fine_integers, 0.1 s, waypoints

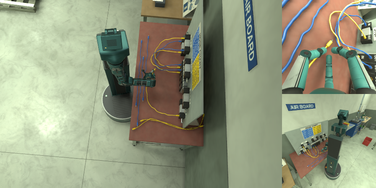R -16 339 48, -60 51 -62, 32 86 39, 16, tips 0 -16 152, 14 8 152, -14 8 153. Base. Camera 805 -21 2122, -29 9 -95, 22 98 3
-1611,33890,4784,-2033,-23129,-6473,1615,0,-1611,15243,1420,820,15239,-1438,830,15251,0,0,0

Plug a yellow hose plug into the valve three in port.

-2090,33806,4658,-2003,-23120,-6446,1392,0,-1511,15243,1320,720,15239,-1338,730,15251,4,2,1
